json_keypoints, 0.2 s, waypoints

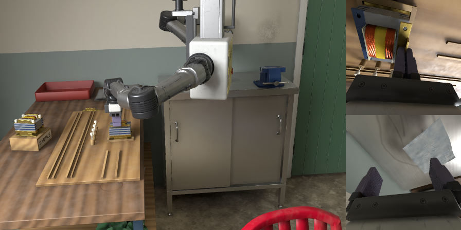R 48 -623 283, 0 0 -100, 0 100 0, 94. L 391 328 96, 0 0 -100, -29 96 0, 2. Base. Camera -195 1794 703, 20 -92 -35, -98 -21 -2
{"right": {"points": [48.0, -622.6, 402.6, 48.0, -679.6, 282.6, 48.0, -565.6, 282.6]}, "left": {"points": [391.1, 328.2, 216.2, 387.8, 338.7, 96.2, 394.1, 317.8, 96.2]}, "base": [0.0, 0.0, 0.000]}

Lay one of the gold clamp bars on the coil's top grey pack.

{"right": {"points": [48.1, -622.6, 402.7, 48.1, -679.6, 282.7, 48.1, -565.6, 282.7]}, "left": {"points": [390.4, 327.0, 212.2, 387.3, 336.8, 92.2, 393.2, 317.4, 92.2]}, "base": [0.1, 0.0, 0.000]}
